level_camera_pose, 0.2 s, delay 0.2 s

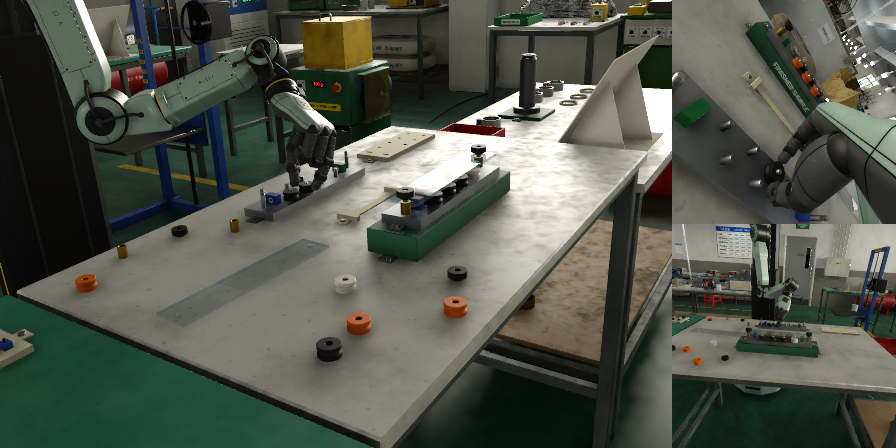R -81 395 1234, -17 94 -29, 79 -5 -61, 19, tips 18 28 149, 21 78 151, 9 54 76, -14 52 67. Base. Camera 435, -2 37 93, 100 6 0
R480599559483594471579495439019t500500500i500500500m500500500r500500500 B500500500

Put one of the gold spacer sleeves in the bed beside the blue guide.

R480596559483594471579495439024t501497500i499508499m499498512r500497511
